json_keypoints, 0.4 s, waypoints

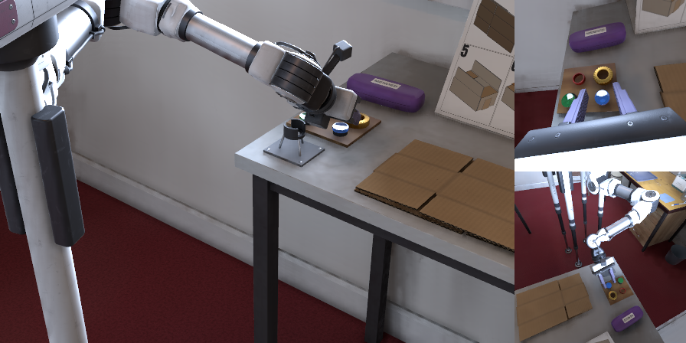R 752 -313 48, 76 -10 -64, -13 -99 0, 46. Base. Camera -542 -717 785, 77 34 -54, 40 -92 -1
{"arm": {"points": [660.8, -300.9, 125.6, 756.0, -280.2, 48.2, 747.5, -345.3, 48.3]}, "base": [0.0, 0.0, 0.000]}

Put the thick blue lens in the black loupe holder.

{"arm": {"points": [660.5, -299.6, 110.6, 755.7, -278.9, 33.2, 747.3, -344.0, 33.3]}, "base": [0.1, 0.0, 0.000]}
